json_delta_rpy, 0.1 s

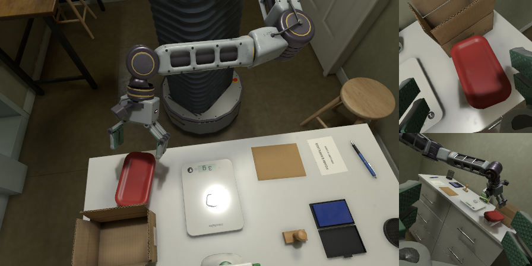R 413 -121 318, 14 99 -9, 99 -13 9, 112. L 738 367 171, 60 27 -75, 42 -91 0, 112. Camera 821 656 735, -35 -30 -89, -61 79 -3

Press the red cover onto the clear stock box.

{"done": true}
